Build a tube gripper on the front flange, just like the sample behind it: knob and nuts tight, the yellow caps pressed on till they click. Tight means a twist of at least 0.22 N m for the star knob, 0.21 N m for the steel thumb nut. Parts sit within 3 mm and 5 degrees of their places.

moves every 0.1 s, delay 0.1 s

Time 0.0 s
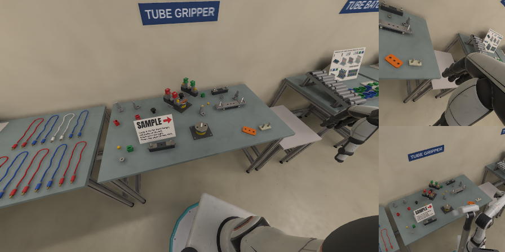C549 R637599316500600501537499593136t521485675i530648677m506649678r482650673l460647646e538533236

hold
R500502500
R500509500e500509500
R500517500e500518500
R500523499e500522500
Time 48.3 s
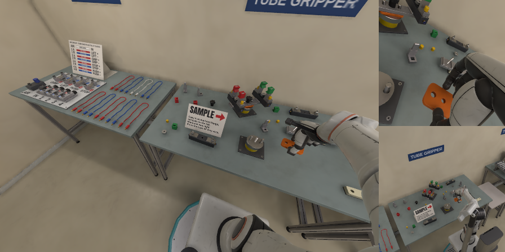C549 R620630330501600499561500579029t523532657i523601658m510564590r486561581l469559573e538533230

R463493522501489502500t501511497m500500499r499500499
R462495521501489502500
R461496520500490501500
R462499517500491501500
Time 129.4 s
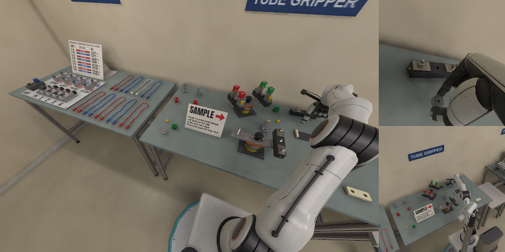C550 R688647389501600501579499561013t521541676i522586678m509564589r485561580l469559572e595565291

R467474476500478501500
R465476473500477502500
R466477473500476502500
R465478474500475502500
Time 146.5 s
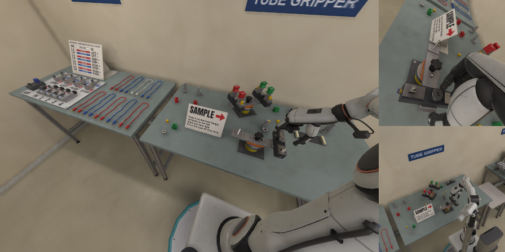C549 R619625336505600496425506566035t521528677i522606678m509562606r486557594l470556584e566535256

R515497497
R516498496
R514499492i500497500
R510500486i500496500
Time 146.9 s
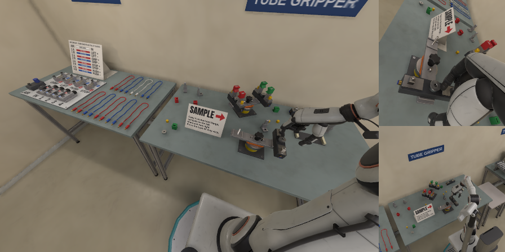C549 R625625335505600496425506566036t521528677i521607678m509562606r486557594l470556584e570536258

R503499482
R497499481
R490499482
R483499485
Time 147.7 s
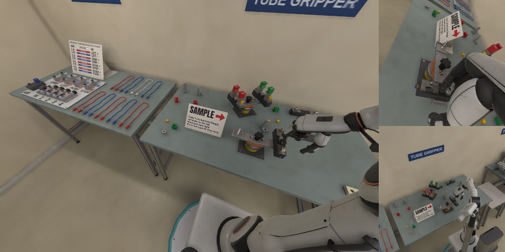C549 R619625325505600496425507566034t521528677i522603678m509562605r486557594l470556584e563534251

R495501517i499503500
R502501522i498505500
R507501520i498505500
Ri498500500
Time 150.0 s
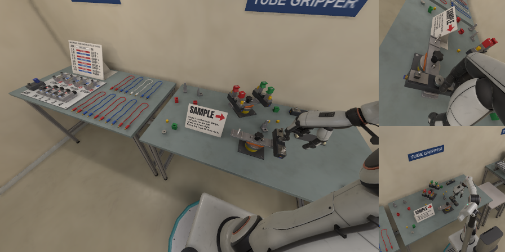C549 R627625330505600496425506566032t521528677i521601677m509562605r486557594l470556584e569536256

R482501487i501504501
R481500495i500506501
R482499502i499507501
R487499509i499507501
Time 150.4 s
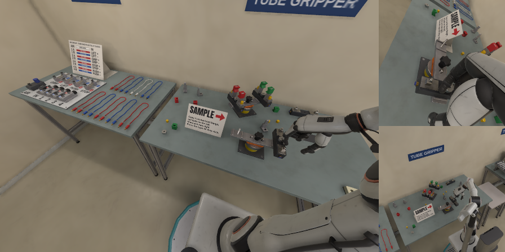C549 R622626325505600496425506566031t521528677i522599677m509562605r486557594l470556584e564534252

R493498514i499507501
R501499517i499505501
R507500519i498506500
R515500518
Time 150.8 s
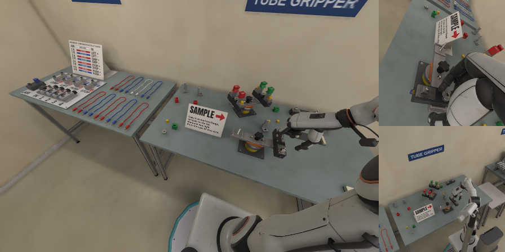C549 R617625330505600495424507565035t521528677i523606679m509562606r486557594l470556584e564534253

R519499512i498498499
R518499504i499496500
R515499497i499495500
R510499490i500496500
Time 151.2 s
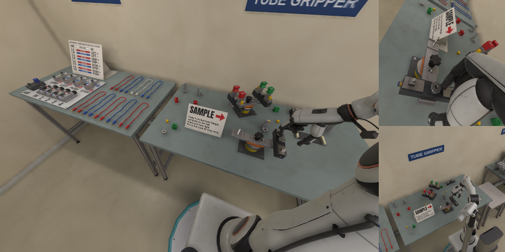C549 R623625335505600495425507565037t521528677i521610678m509562606r486557594l470556584e570536258

R505499485i501497500
R498499483
R493500482i501498500
R485500482
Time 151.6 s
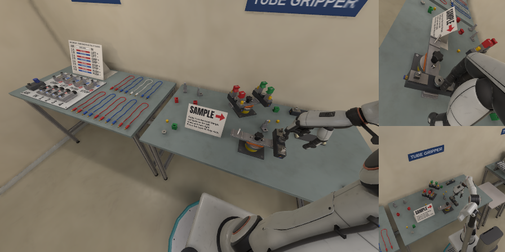C550 R627625330505600497425506566037t521528677i519609678m509562605r486557594l470556584e569536256

R478500481i504491499
R471500484i504489499
R465500489i505487499
R498498497500499500500t500498500i505490499 B500500500
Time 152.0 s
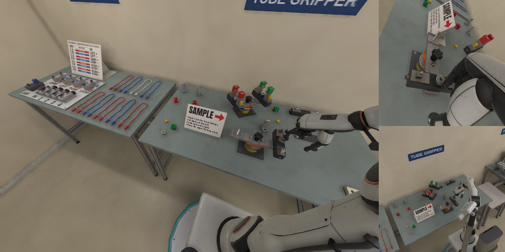C550 R625625327509600498431508572038t521528677i518611678m509562605r486557594l470556584e561534249

R501498496i505492499
Ri503497500
Ri499504501
Ri498507501
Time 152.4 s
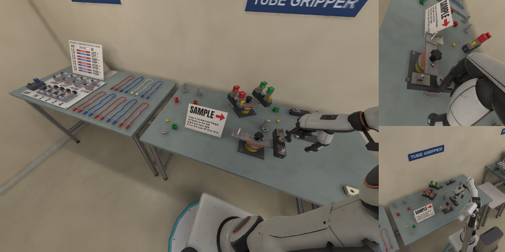C549 R626624328510599498433508574034t521526677i524600677m509562606r486557594l470556584e562533251

R501501500i497508501
R503499498i497509501
R503495497i498509500
R501490498
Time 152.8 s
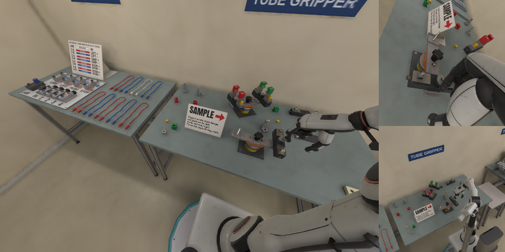C549 R627624328509600498431508572035t521526677i522603678m509562606r486557594l470556584e564534252

R499486499i500501500
R499485500i500497500
R500489500i501497500
hold
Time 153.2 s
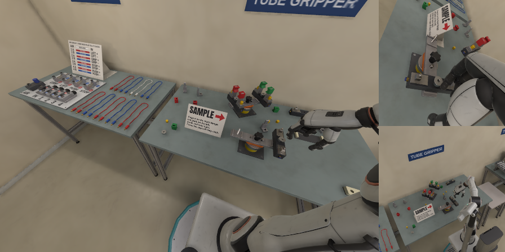C549 R627619327509600498431508572039t521526677i521610678m509562606r486557594l470556584e563534251

Ri500499500
Ri500499500
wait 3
R499500500
hold
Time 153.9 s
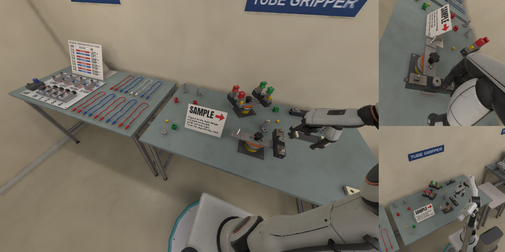C549 R627618327509600498431508572038t521526677i521608678m509562606r486557594l470556584e563534251

R499499500
hold
hold
R500505499t500503500i500498500
R499509500500499500500t500506500i500495500
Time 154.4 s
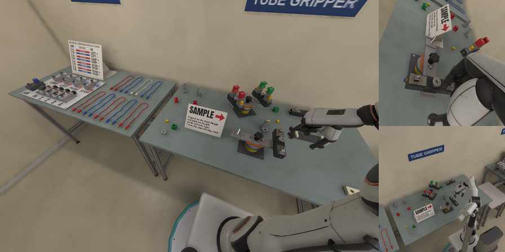C549 R627618327509600498431508572038t521526677i521608678m509562606r486557594l470556584e563534251

R492507505500493502500
R485502510501486504500t500505500i500495500
R482500512500484504500t501500500i500499500
R481499512500483504500t501507499i501493499m500500498r500500499l500500499
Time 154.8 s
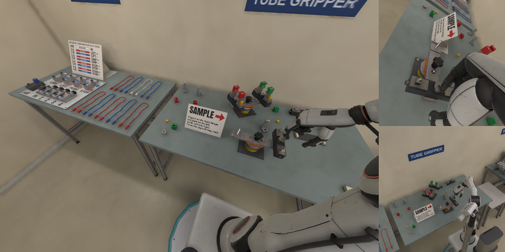C549 R623621330506600500421505561029t521532677i522602678m509562606r486557594l470556584e566534254

R480499513500483505500t500502500i500498500m500499500r499500500l500500501
R481500513500485505500t500504499i500496499m500500499l501500500
R489505508500491503500t500511498i500489498m500500496r500501496l500501497
R497510502t500501500i500499500m500500501r501500500l501500500
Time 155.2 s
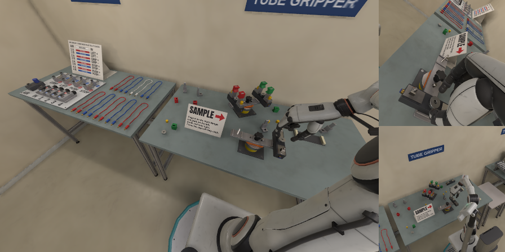C549 R615620335501600500410500543023t522535676i522599678m509561605r485557594l470556585e569536259

R499511499t500503500i500496500m500500499r500500498l500500499
R500509499t499492501i499506501m500500503r500500502l500499502
R500506500i499504501
R499505500t500495501r500500502
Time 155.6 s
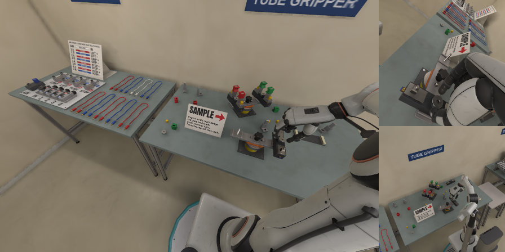C549 R614625336500600500409500541021t521537676i522596677m509561604r486557593l470555584e571537261

hold
R500500499500500500500
hold
hold
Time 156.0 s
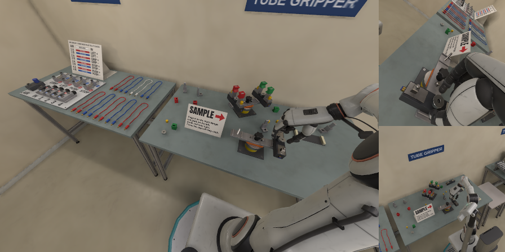C549 R614626336499600500409499541025t521534677i522599678m509561605r486557594l470555585e571537261

R499500500t500504500i500497500
R499501500t500507500i500494500
hold
Rt500505500i500494500
Rt500500499i500494500
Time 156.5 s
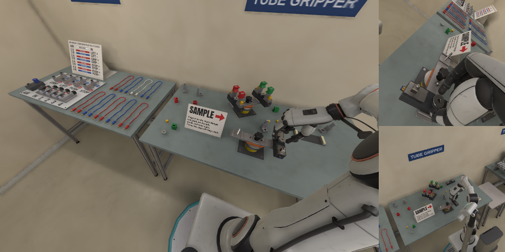C549 R614627337499600500409499541017t521539677i522594678m509561605r486557594l470555585e571537261

Rt500499500i500494500
Ri500494500
Ri500498499
Rt501510498i502489497m500501498r500500498l501501498
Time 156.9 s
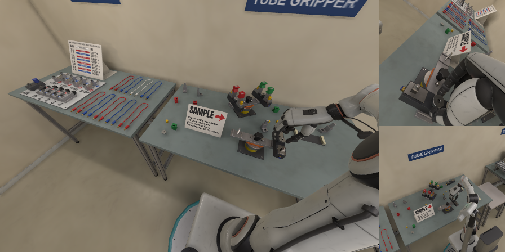C549 R614627337499600500409499541015t521539677i522588679m509561605r486557594l470555585e571537261

Rt502518495i503483494m500499495r500500496l501501496
Rt501513497i502486496m500500495r500500496
Rt501514497i502485496m500500495r500500496l501501496
Rt501517496i503482495m500500495r500500496l501501497
Ri503482494m500500496r500501496l501501497
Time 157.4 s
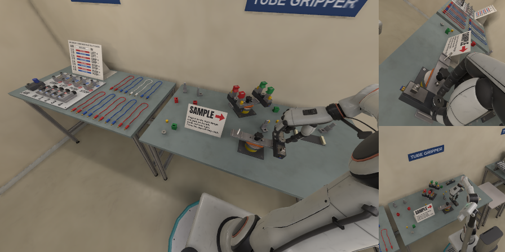C549 R614627337499600500409499541012t522541677i522586678m509562600r486557589l470556580e571537261

Rt501518495i503481493m500500496r500501496l500501497
Rt501521494i503478492m500500496r500501496l500500497
Rt502524493i504476491m500500496r499501496l500501497
Rt502527492i504473490m500501496r499501497l500501497
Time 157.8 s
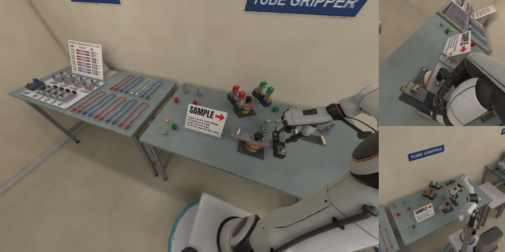C549 R614627337499600500409499541011t522541677i522586678m509562594r486558584l470558576e571537261

Rt503529490i505471488r499501497
Rm500502498r500502498l500501498
hold
hold
R500499499500516500500
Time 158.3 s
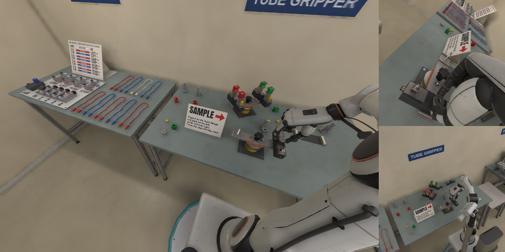C549 R614627337499600500409499541012t522542676i522586678m510564590r486560580l469560572e571537261

R501499500500532500500
R501499499501537499500
R502499499501538499500
R502499499501539499500
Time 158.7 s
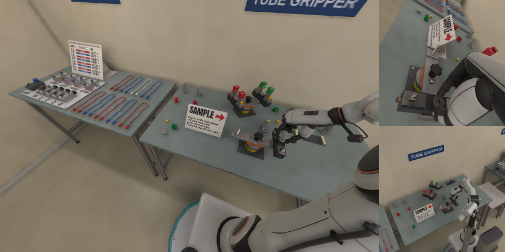C549 R614627337499600499430500571011t516542676i523585678m510564590r486560580l469560572e565534254

R503499499501539498500t511529491i504472489r499501499
R503499499501537498500t514529491
R503499498501536498500
R499499497501526498500
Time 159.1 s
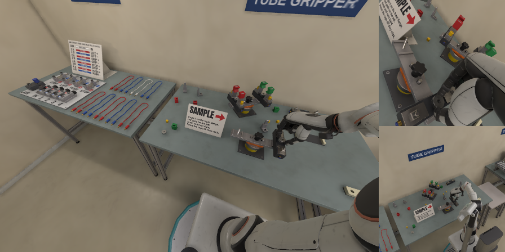C549 R615627337498600499480500598010t514543675i522585677m510564589r485561579l469560572e551532243

R498498497501515498500t516527492i505473490
R496498498501510499500
R495498499500509500500
R494499499500509500500
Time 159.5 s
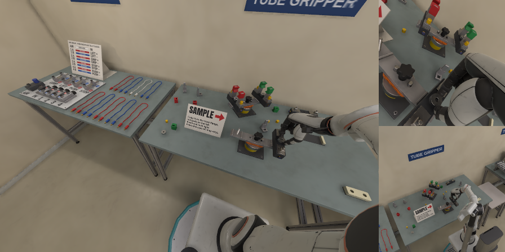C549 R616627336500600501508499600007t515546675i523584678m510564589r485561579l469560572e544532237

R494499499500509500500
R494498499500508500500t516525492i503473489
R494499499500509501500
R494499499500509501500t518525492i504474490
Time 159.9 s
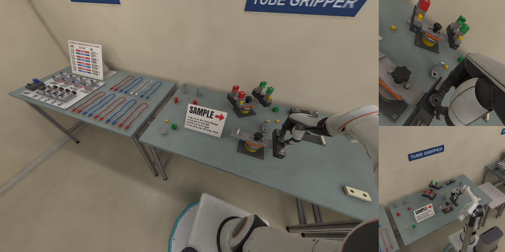C549 R616627336501600501520499598006t514546675i523583677m510564589r485561579l469560572e541532235

R499499499500499500500
Rt510524492i505474489
hold
hold
